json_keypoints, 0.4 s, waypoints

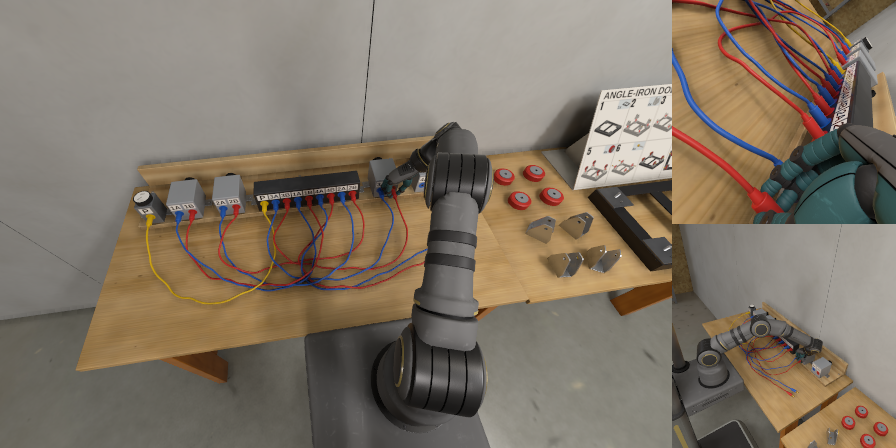R 544 -105 907, 11 0 -99, 2 100 0, 9, tips 13 28 104, 21 49 106, 5 50 105. Base. Head -9 55. Camera 11 148 1552, 57 -9 -82, -15 -99 0
{"arm": {"points": [530.7, -104.7, 1026.0, 543.4, -119.3, 906.6, 544.1, -90.1, 906.7], "thumb": [13.4, 27.7, 104.3], "index": [20.7, 49.5, 105.5], "middle": [5.3, 49.7, 104.6]}, "base": [0.0, 0.0, 0.000], "head": [-0.151, 0.958]}

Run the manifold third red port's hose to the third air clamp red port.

{"arm": {"points": [510.2, -106.9, 1022.1, 526.4, -124.5, 903.2, 522.4, -89.0, 902.8], "thumb": [13.9, 24.5, 104.4], "index": [20.7, 53.4, 105.5], "middle": [5.4, 54.0, 104.8]}, "base": [0.2, 0.0, 0.000], "head": [-0.150, 0.958]}
